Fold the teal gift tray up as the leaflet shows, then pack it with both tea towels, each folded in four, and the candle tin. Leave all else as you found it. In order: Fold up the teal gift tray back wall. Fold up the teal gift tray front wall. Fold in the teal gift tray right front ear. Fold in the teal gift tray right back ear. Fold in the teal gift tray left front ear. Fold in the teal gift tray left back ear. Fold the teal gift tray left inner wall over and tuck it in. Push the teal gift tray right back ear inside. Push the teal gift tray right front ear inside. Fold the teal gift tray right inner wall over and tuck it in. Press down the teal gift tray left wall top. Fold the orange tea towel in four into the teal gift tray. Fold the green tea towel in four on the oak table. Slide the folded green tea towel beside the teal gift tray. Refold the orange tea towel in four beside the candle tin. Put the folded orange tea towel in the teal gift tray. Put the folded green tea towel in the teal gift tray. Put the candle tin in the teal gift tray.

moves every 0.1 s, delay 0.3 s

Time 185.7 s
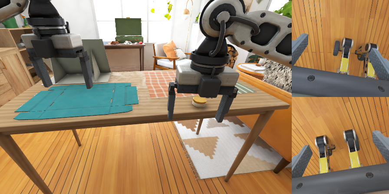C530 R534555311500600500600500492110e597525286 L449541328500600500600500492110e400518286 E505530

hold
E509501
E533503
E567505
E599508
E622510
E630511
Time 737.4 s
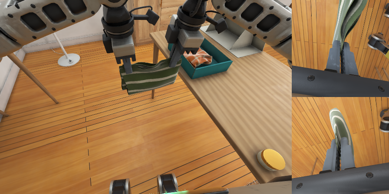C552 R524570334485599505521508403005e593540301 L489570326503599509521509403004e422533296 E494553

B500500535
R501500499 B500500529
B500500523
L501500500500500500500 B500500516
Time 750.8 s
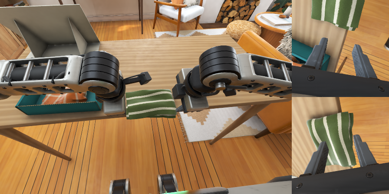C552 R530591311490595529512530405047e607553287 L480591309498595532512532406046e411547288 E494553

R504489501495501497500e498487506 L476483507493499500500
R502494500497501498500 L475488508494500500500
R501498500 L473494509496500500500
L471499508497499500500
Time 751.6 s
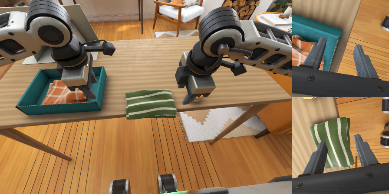C552 R533582311498599517512517402050e604546293 L458581316498599515513515402050e396539279 E494553

L470502508498500500500
L470502508498500500500e490496487
L470502509498500500500e491496488
L470503509498500500500e492496489
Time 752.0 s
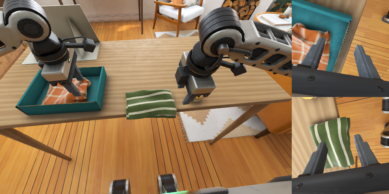C552 R533582311498599517512517402050e604546293 L445581319499599512512512401054e389539272 E494553

L470503509498500500500
L470502509498500500500
L470502508498499500500
L470502508498500500500
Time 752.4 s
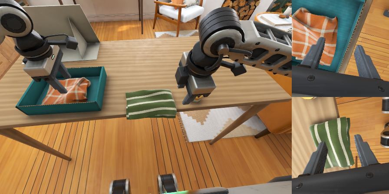C552 R533582311498599517512517402050e604546293 L432583323499600508512508401054e385537266 E494553

L469502509498500500504
L469502509498500500500
L470503509498500500500
L470502508498500500500
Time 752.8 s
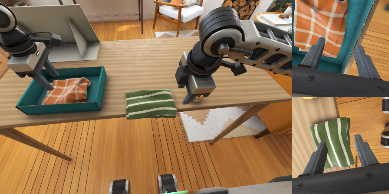C552 R533582311498599517512517402050e604546293 L419583327500600505512505401054e383537263 E494553

L471502508498500500500
L476501507
L483501505499500501503
L491500502
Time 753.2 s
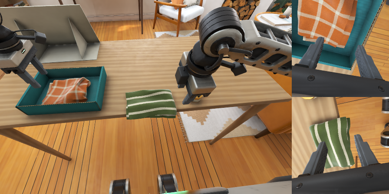C552 R533582311498599517512517402050e604546293 L406584331500600501513501401058e382537262 E494553

L497500501500500500495
hold
hold
hold
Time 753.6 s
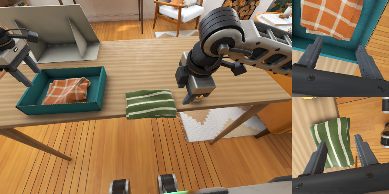C552 R533582311498599517512517402050e604546293 L399585332500600500512500401061e383536262 E494553

hold
L499506501500501500500
L497512503500502500500
L495519506500504500500
L494523507500505500500
L493525507500505500500
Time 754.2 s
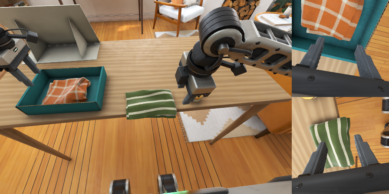C552 R533582311498599517512517402050e604546293 L399585333500600500512500401056e383537262 E494553

L493526507500504500500
L494526506500504501500
L495526504500503501500e504506505
L497526503500502500500e504506504
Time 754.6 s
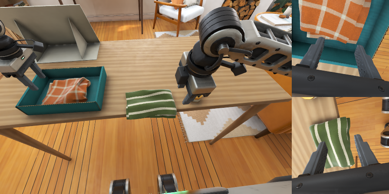C552 R533582311498599517512517402050e604546293 L396595335500600500506500400056e384540264 E494553

L498525502e504508503
L499521500e502506500
L500515500e502505501
L500508500
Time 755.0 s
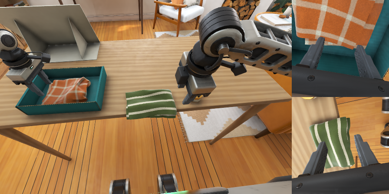C552 R533582311498599517512517402050e604546293 L394606337500600499501499400056e386543266 E494553

hold
hold
hold
hold
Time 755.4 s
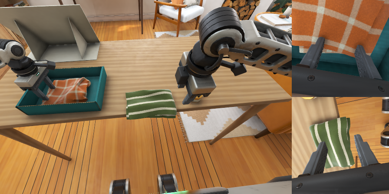C552 R533582311498599517512517402050e604546293 L394613337500600499501499400056e387546267 E494553

hold
L500499500
hold
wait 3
L500502500
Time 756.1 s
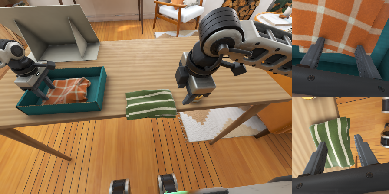C552 R533582311498599517512517402050e604546293 L394613337500600500501500400056e387546267 E494553

L500503500
L500503500
L500503500
L500503500
L500503500
L500503500500500500497
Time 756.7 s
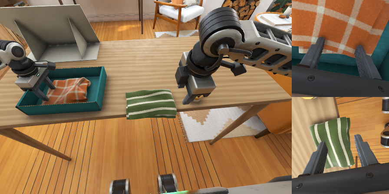C552 R533582311498599517512517402050e604546293 L394614337500600500501500400056e387546267 E494553

L500503500500500500509
L500503500
L500503499
L500503499
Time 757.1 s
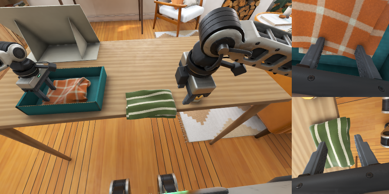C552 R533582311498599517512517402050e604546293 L394615337500600500501500400056e388547267 E494553

L500503500500500500494
hold
hold
L500503499
L500503499500500500494
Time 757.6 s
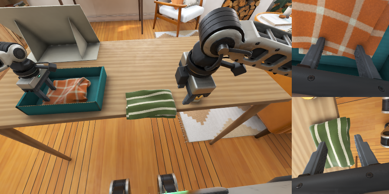C552 R533582311498599517512517402050e603546293 L394615338500600500501500400050e388547267 E494553

hold
hold
hold
L500503500500500500494
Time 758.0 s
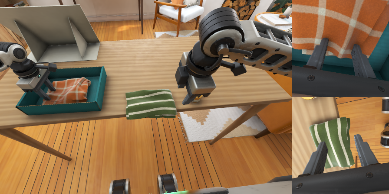C552 R533582311498599517512517402050e603546293 L394615338500600500501500400043e387547267 E494553

hold
hold
hold
L500503500500500500494
hold
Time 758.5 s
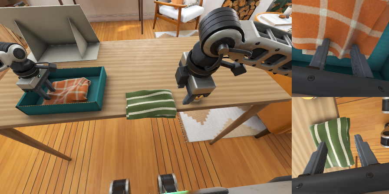C552 R533582312498599517512517402050e603546293 L394615338500600500501500400038e387547267 E494553

hold
hold
L500503499500500500494
hold
hold
